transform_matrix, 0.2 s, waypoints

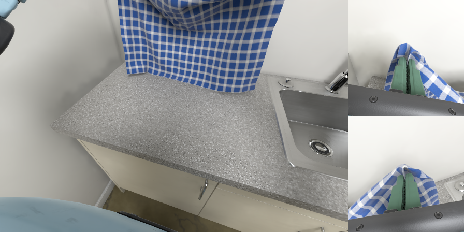R 689 -71 394, 90 -9 -43, -13 -99 -7, 2. L 707 417 395, 93 0 -37, 0 -100 1, 3. Camera 98 24 395, 66 21 -72, 30 -95 0
right matrix: 0.416 -0.128 0.900 0.689 -0.119 -0.989 -0.085 -0.071 0.901 -0.071 -0.427 0.394; gripper: 0.002
left matrix: 0.374 0.000 0.928 0.707 0.006 -1.000 -0.003 0.417 0.928 0.007 -0.374 0.395; gripper: 0.003

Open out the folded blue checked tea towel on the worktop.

right matrix: 0.357 -0.055 0.933 0.714 -0.045 -0.998 -0.041 -0.092 0.933 -0.027 -0.359 0.413; gripper: 0.000
left matrix: 0.285 0.016 0.958 0.721 0.019 -1.000 0.012 0.426 0.958 0.015 -0.285 0.414; gripper: 0.005
